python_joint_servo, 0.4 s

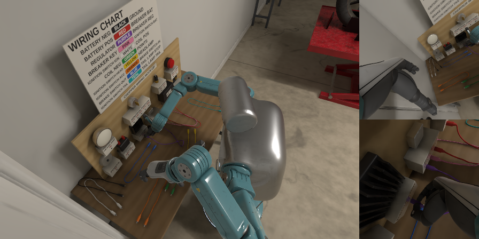R joints 105 16 -112 87 -110 68 19, 618 -61 855, 61 44 -66, -15 -75 -65, 1, tips 19 33 108, 19 54 109, 7 44 63. L joints 33 123 32 108 125 -92 32, 328 342 1283, 0 0 -100, -100 0 0, 96, tips 15 12 123, 21 -106 124, 4 -106 125. Torso joints 234. Base. Camera 171 576 1927, 20 -59 -78, -97 -25 -6
right.servo_j([1.832, 0.273, -1.961, 1.511, -1.922, 1.187, 0.340])
right.gripper.move(0.001)
right.move_thumb(0.019, 0.033, 0.108)
right.move_index(0.019, 0.054, 0.109)
right.move_middle(0.007, 0.044, 0.063)
left.servo_j([0.581, 2.155, 0.556, 1.878, 2.180, -1.610, 0.560])
left.gripper.move(0.096)
left.move_thumb(0.015, 0.012, 0.123)
left.move_index(0.021, -0.106, 0.124)
left.move_middle(0.004, -0.106, 0.125)
torso.move(0.234)
base.move(0.000, 0.000, 0.000)

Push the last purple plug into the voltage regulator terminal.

right.servo_j([1.824, 0.264, -1.958, 1.463, -1.914, 1.178, 0.306])
right.gripper.move(0.000)
right.move_thumb(0.021, 0.054, 0.094)
right.move_index(0.024, 0.032, 0.092)
right.move_middle(0.007, 0.045, 0.063)
left.servo_j([0.575, 2.157, 0.556, 1.876, 2.180, -1.606, 0.558])
